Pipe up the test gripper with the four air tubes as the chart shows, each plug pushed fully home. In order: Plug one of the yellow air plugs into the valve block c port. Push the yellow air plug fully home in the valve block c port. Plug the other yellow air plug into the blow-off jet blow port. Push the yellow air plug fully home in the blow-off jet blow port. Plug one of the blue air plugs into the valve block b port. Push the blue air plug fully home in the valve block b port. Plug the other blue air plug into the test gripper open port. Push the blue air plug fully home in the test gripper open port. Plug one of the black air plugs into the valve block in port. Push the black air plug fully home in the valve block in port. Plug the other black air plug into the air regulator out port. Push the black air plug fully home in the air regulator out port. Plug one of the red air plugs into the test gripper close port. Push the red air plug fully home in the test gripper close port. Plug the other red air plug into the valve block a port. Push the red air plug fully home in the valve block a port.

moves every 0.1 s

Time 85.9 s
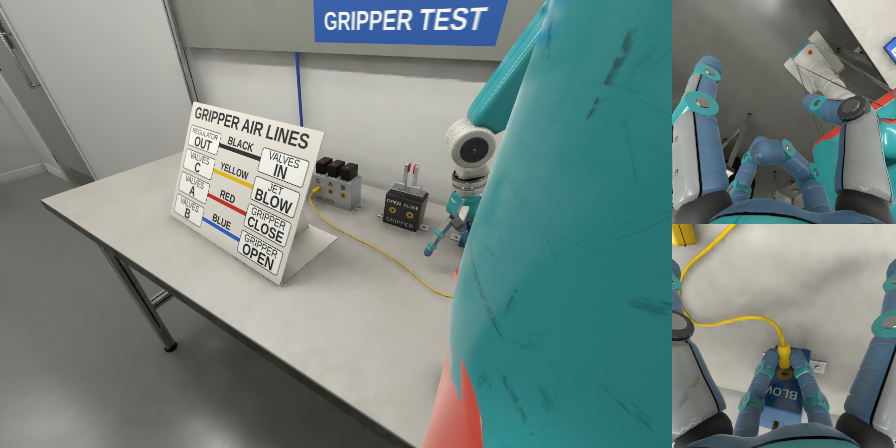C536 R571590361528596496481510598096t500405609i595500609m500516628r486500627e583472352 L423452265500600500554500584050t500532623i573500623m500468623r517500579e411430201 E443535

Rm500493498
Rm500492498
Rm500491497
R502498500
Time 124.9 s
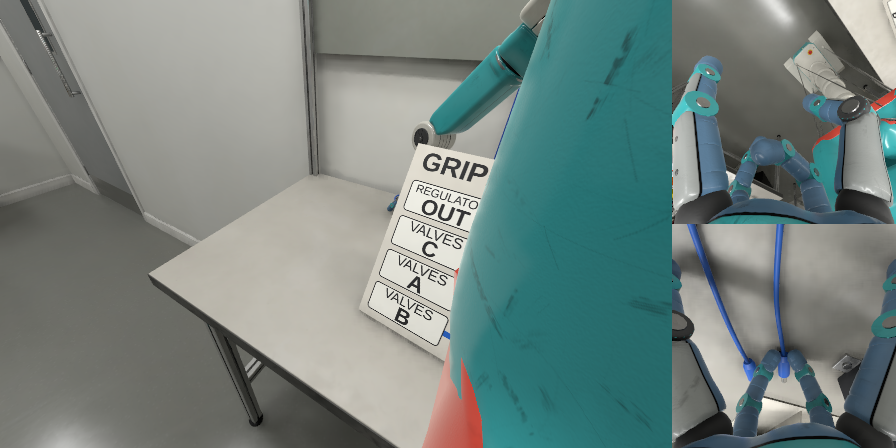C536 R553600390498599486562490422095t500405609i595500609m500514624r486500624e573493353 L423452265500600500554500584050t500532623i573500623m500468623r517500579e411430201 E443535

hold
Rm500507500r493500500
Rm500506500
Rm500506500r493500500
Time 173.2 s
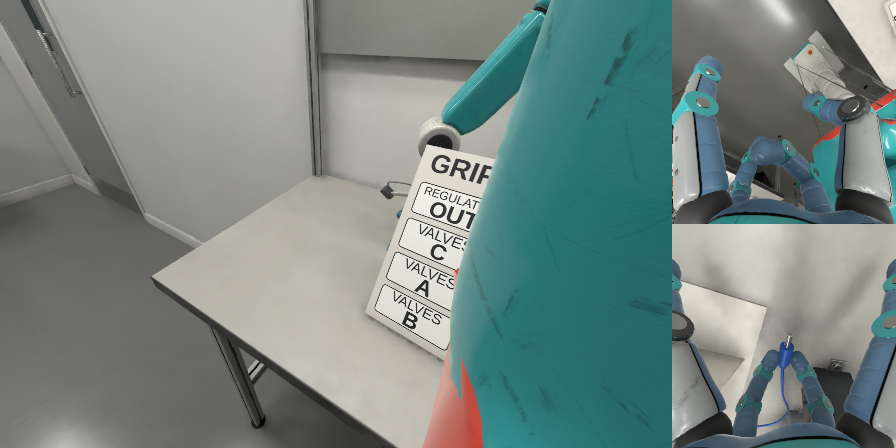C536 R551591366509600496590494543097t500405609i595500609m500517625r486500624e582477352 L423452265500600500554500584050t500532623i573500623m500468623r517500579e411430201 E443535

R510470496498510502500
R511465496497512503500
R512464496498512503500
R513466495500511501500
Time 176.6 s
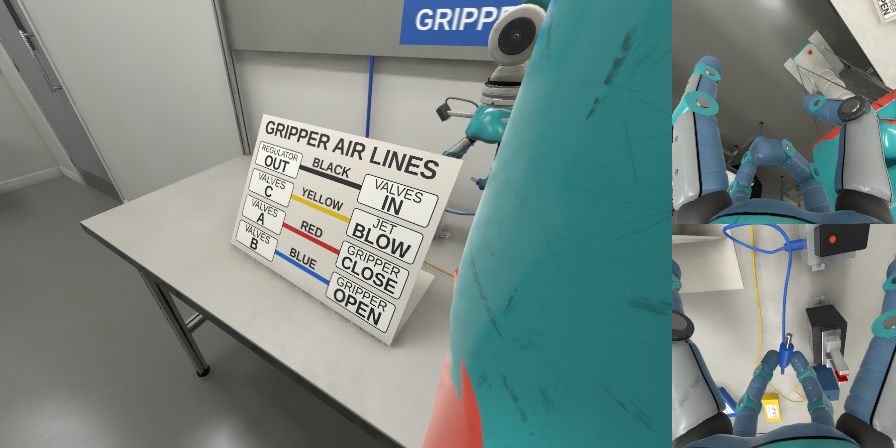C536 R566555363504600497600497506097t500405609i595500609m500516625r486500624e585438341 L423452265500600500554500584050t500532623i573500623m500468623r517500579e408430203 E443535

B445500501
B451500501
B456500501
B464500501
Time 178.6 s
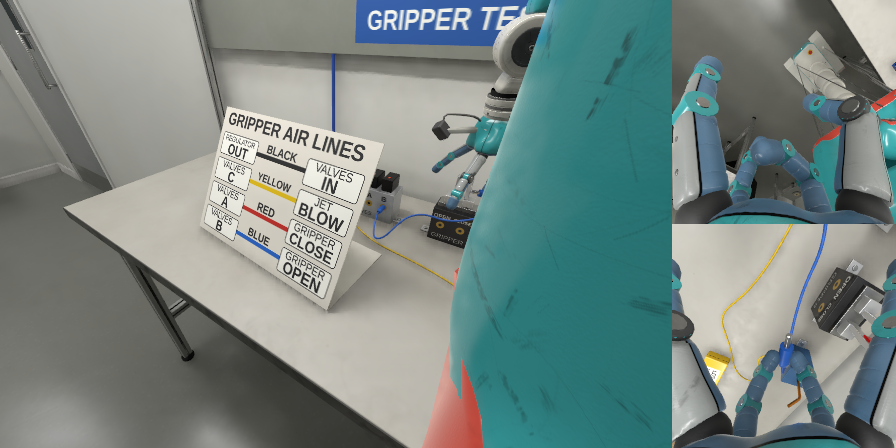C536 R565558356504600500575497566097t500405609i595500609m500516625r486500624e588438340 L423452265500600500554500584050t500532623i573500623m500468623r517500579e411430201 E443535

R497504489500468501500
R497504489500469501500
R497505489500469500500
R497505489500469500500
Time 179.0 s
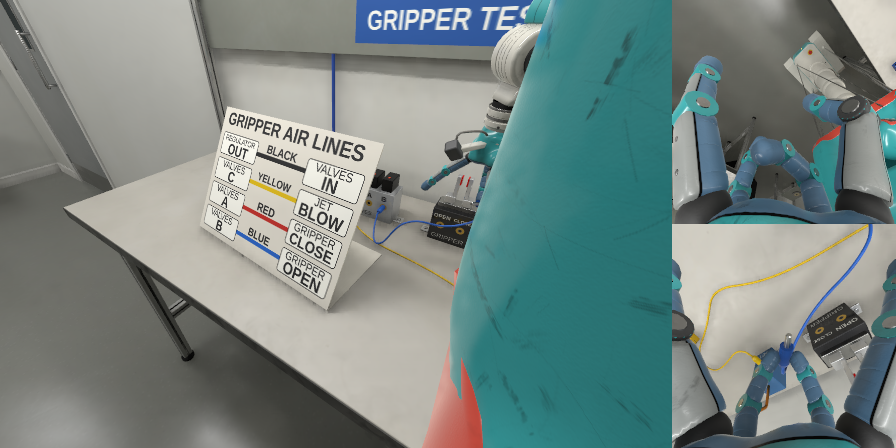C536 R563561351503600502536497593097t500405609i595500609m500516625r486500624e588440341 L423452265500600500555500584050t500532623i573500623m500468623r517500579e411430201 E443535

R497505489500468500500
R496505491500469500500
R496506490500469500500
R497507490500469500500
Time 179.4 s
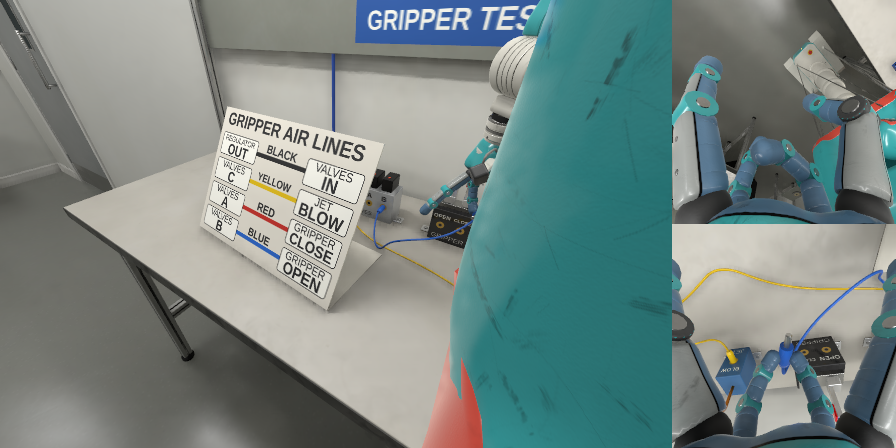C536 R561564347502600503489497599097t500405609i595500609m500516625r486500624e588443342 L423452265500600500554500584050t500532623i573500623m500468623r517500579e411430201 E443535

R497508491501469500500
R497508491501468500500
R497509491500468500500
R497510491500468500500
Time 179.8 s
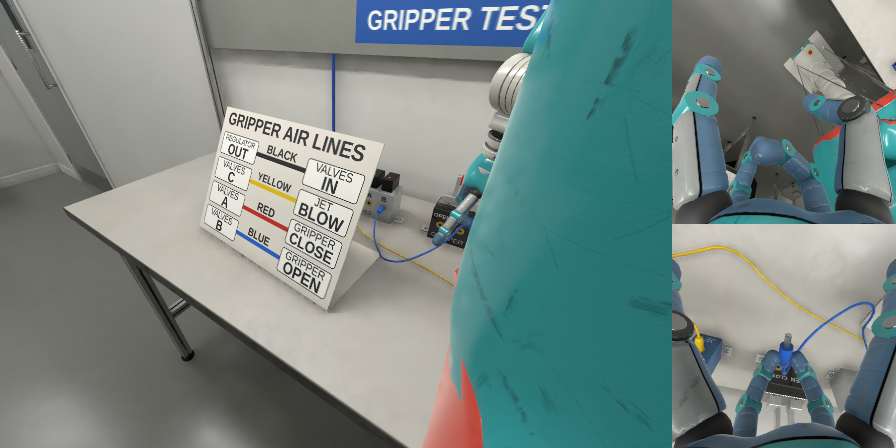C536 R560568343500600504444497583097t500405609i595500609m500516625r486500624e589447344 L423452265500600500554500584050t500532623i573500623m500468623r517500579e411430201 E443535

R498509491501468500500
R498509491501469500500
R497509492501469500500
R497510492501469500500
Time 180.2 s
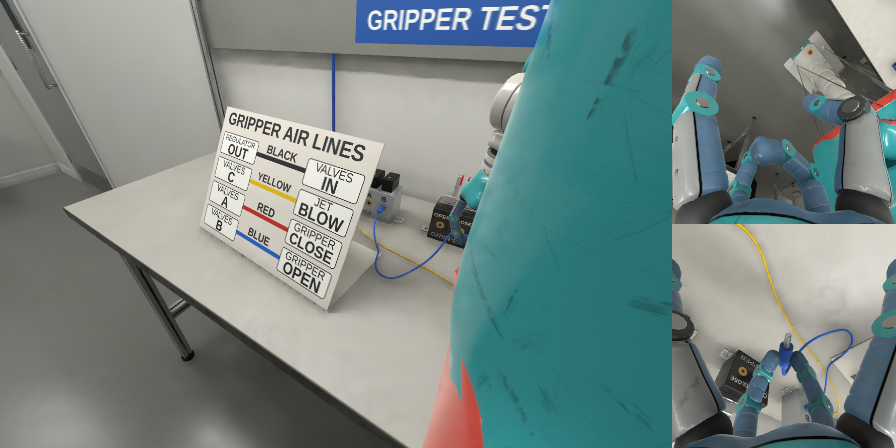C536 R558573340498600505412496547097t500405609i595500609m500516625r486500624e590453345 L423452265500600500554500584050t500532623i573500623m500468623r517500579e411430201 E443535

R497510492500469500500
R497510493500468500500
R497509494501468500500
R497509494501469500500
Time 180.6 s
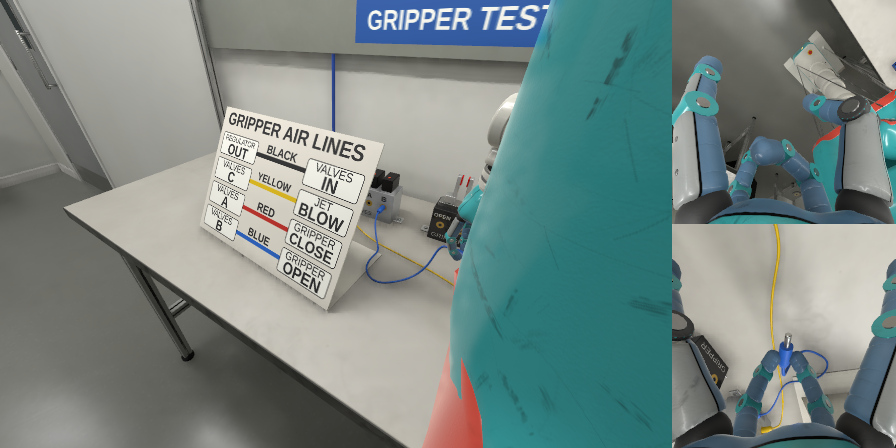C536 R557578337496600504400496501097t500405609i595500609m500516625r486500624e590459346 L423452265500600500554500584050t500532623i573500623m500468623r517500579e411430201 E443535

R497509494500469501500
R496509495500468501500
R496508496501468501500r504500498
R495508495500468501500r506500497
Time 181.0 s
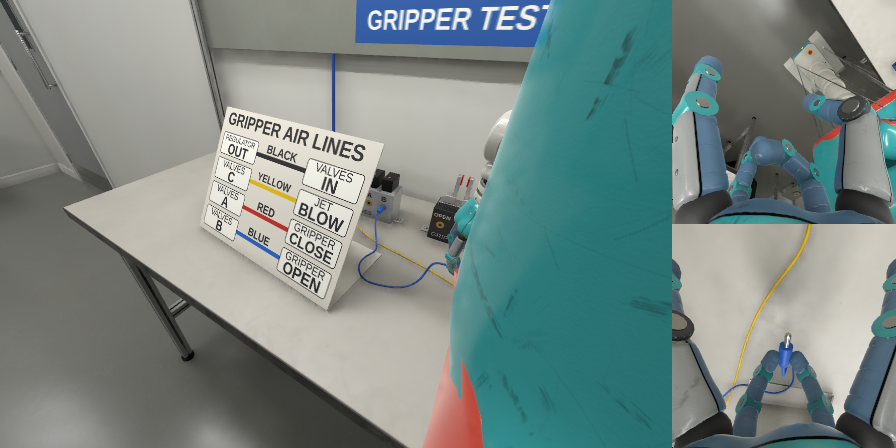C536 R555582335493600502411494455097t500405609i595500609m500516624r486500624e590464347 L423452265500600500554500584050t500532623i573500623m500468623r517500579e411430201 E443535

R495508496500469501500r508500496
R494508496500469501500r510500495
R494508497500468501500r512500494
R494508498501468501500r512500494
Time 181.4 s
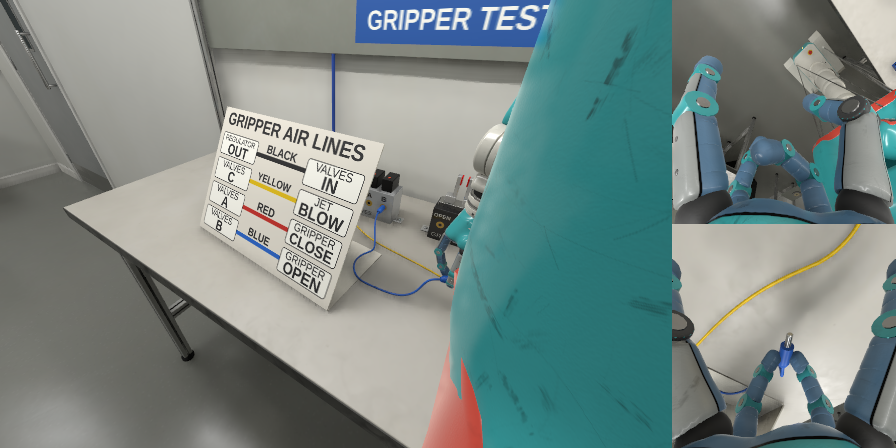C536 R552587333491600498442493419097t500405609i595500609m500517625r487500623e589469348 L423452265500600500554500584050t500532623i573500623m500468623r517500579e411430201 E443535

R495507498501472501500
R496506498500475501500e491507504
R497504499500481500500
R497504499500486500500
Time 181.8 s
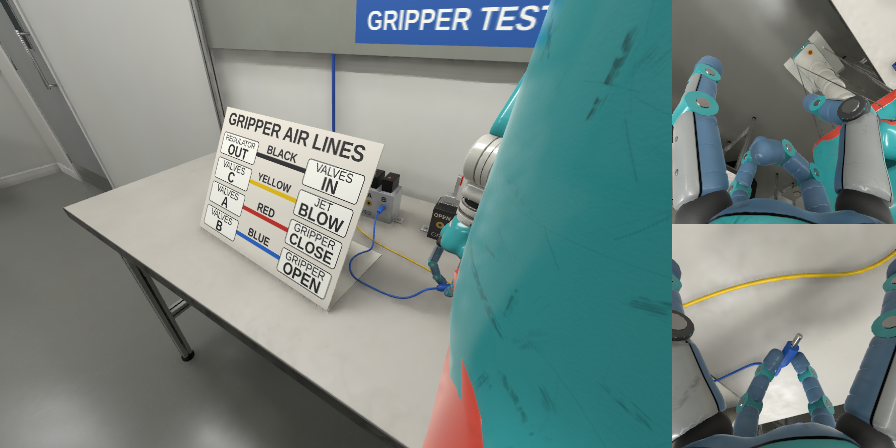C536 R550590333492600495472493404099t500405609i595500609m500518625r490500622e586472350 L423452265500600500555500584050t500532623i573500623m500468623r517500579e411430201 E443535

R500510499500489500500
R501515500500489500500
R501515500500491500500
R501512500500495500500
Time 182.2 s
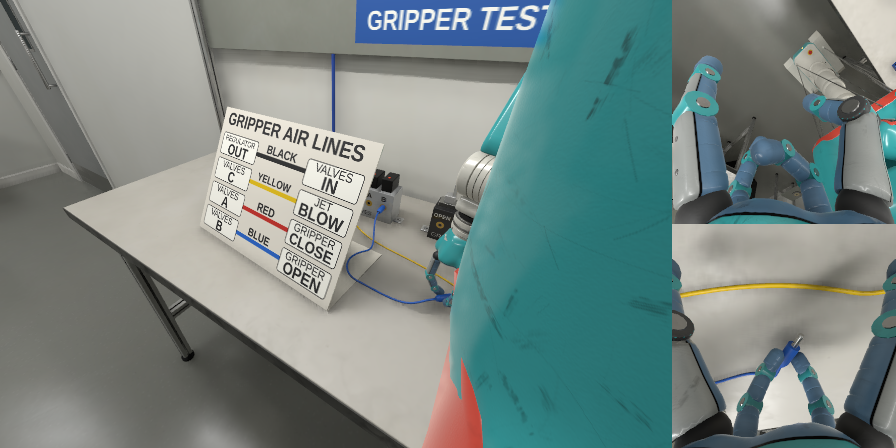C536 R551596333492600494486493401100t500405609i595500609m500519625r491500622e584478351 L423452265500600500554500584050t500532623i573500623m500468623r517500579e411430201 E443535

R500509499
R501507499
R501503500
hold
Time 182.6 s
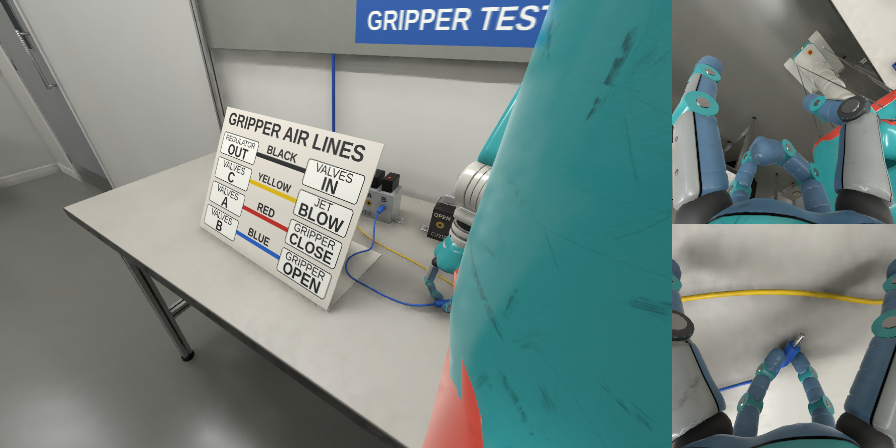C536 R551599333492600494487493401100t500405609i595500609m500519626r492500621e583481351 L423452265500600500554500584050t500532623i573500623m500468623r517500579e411431201 E443535

hold
Rm500507500r494500500
Rm500506499
Rm500506499r494500500
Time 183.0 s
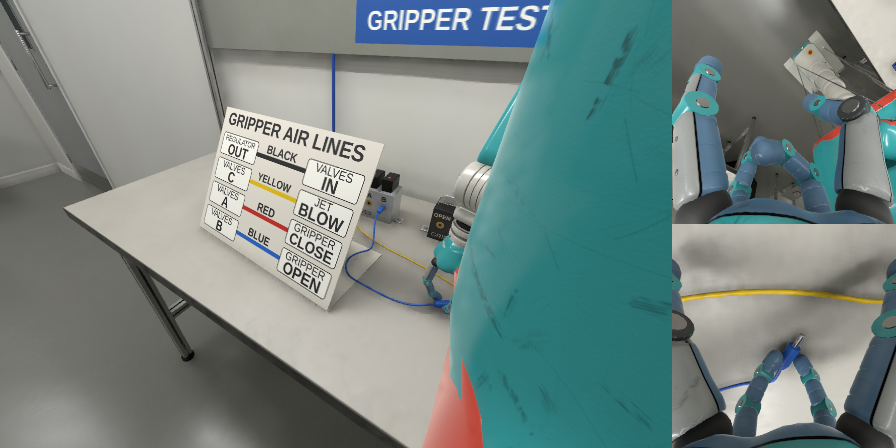C536 R551599333492600494487493401104t500405609i595500609m500523625r488500621e583481351 L423452265500600500554500584050t500532623i573500623m500468623r517500579e411430201 E443535

Rm500508500r494500500
Rm500506500r494500499
Rm500504499r493500500
Rr491500502
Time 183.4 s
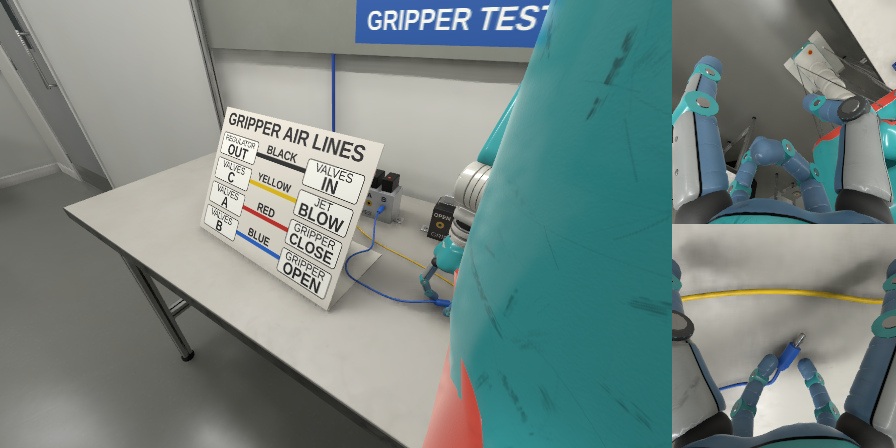C536 R551599333492600494487493401110t500405609i595500609m500529624r482500620e583481351 L423452265500600500554500584050t500532623i573500623m500468623r517500579e411431201 E443535

Rr489500503
Rr490500502
Rm500500499r493500501
hold
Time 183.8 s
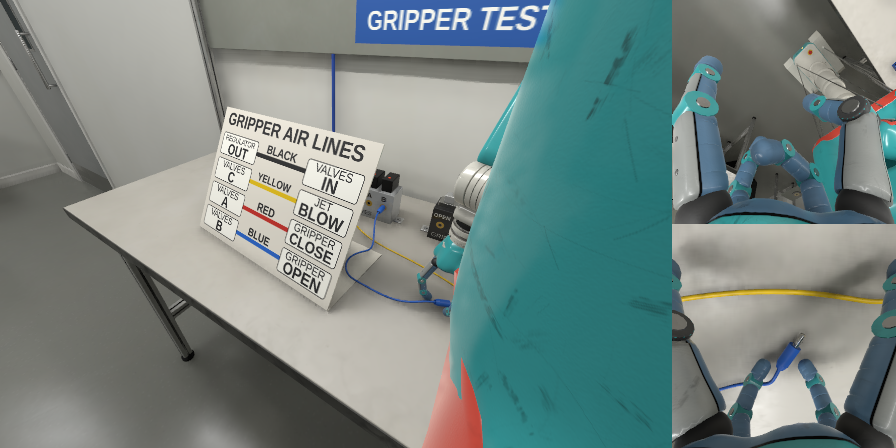C536 R551599333492600494487493401110t500405609i595500609m500529623r471500623e583481351 L423452265500600500554500584050t500532623i573500623m500468623r517500579e411431201 E443535

hold
hold
hold
R501499499
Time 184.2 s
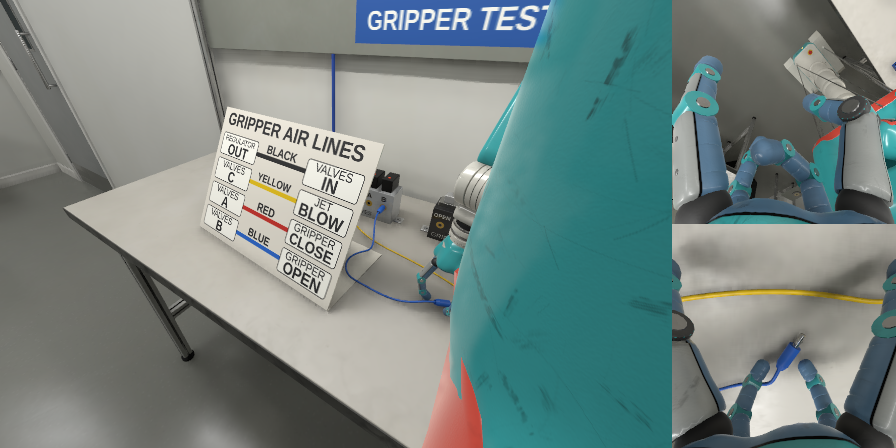C536 R551599333492600494487493401110t500405609i595500609m500529623r470500623e583481351 L423452265500600500554500584050t500532623i573500623m500468623r517500579e411431201 E443535

hold
hold
hold
R501492499501503500500
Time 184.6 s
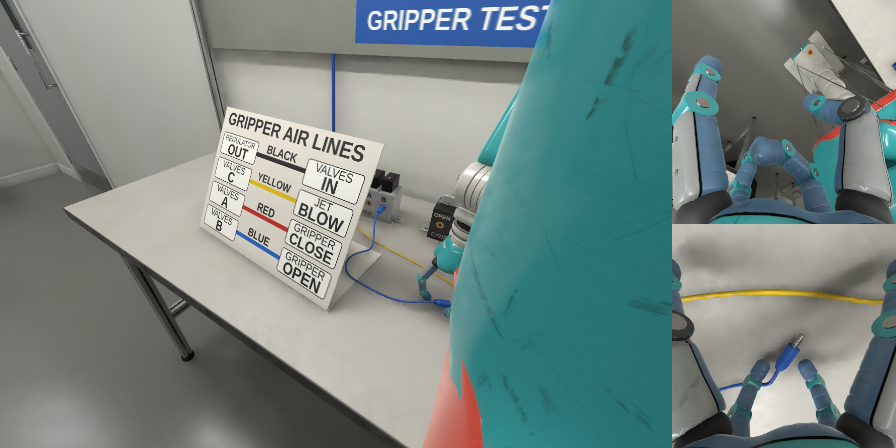C536 R551599332492600494486493401110t500405609i595500609m500529623r470500623e583481351 L423452265500600500554500584050t500532623i573500623m500468623r517500579e411430201 E443535

R501484499501506500500
R501478499501510499500
R501476500500515499500
R500481500500524498500
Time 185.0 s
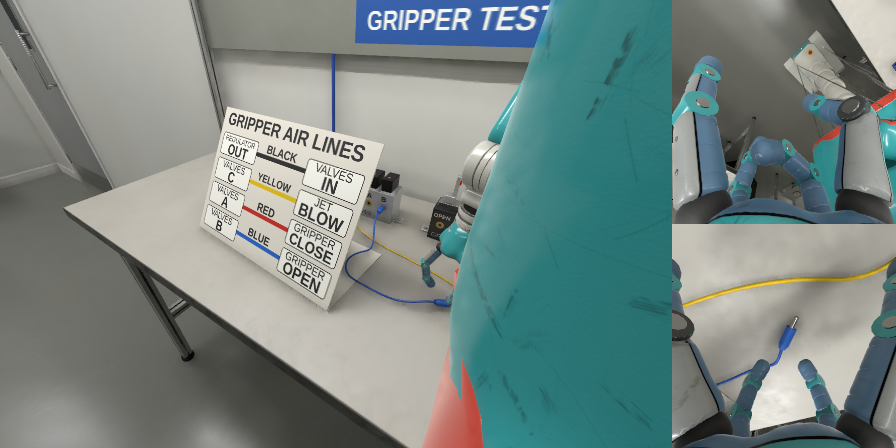C536 R551591333493600497468494406110t500405609i595500609m500529623r470500623e586474350 L423452265500600500554500584050t500532623i573500623m500468623r517500579e411430201 E443535

R500487499500532498500
R500491498499535498500
R499492499499535498500
R499492499499536498500
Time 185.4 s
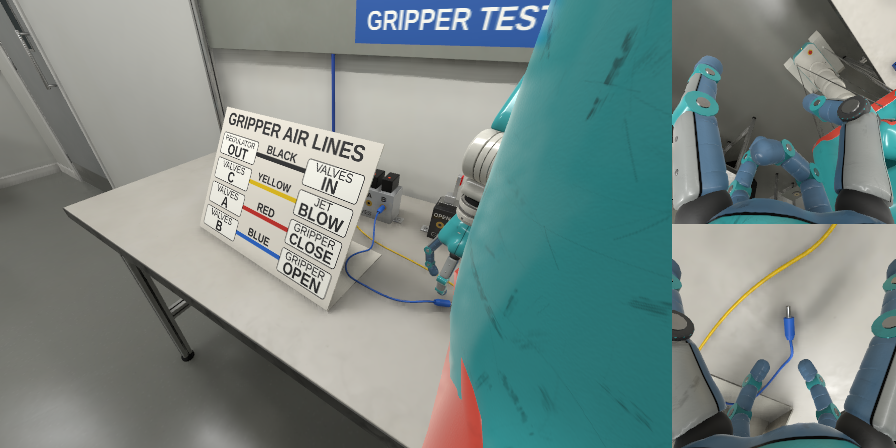C536 R550587332495600499424495435110t500405609i595500609m500529623r470500623e588472349 L423452265500600500554500584050t500532623i573500623m500468623r517500579e411431201 E443535

R499493498499536499500
R499494498500536498500
R498495498500536498500
R498496498499536498500
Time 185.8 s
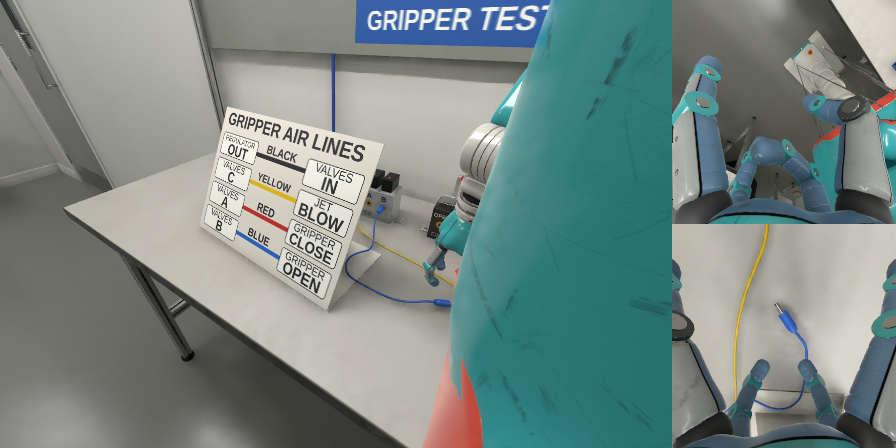C536 R550585331498600500401498483110t500405609i595500609m500529623r470500623e589472348 L423452265500600500554500584050t500532623i573500623m500468623r517500579e411431201 E443535

R499497498499536498500
R499497498499536499500
R499498498499536499500
R499498498499535499500
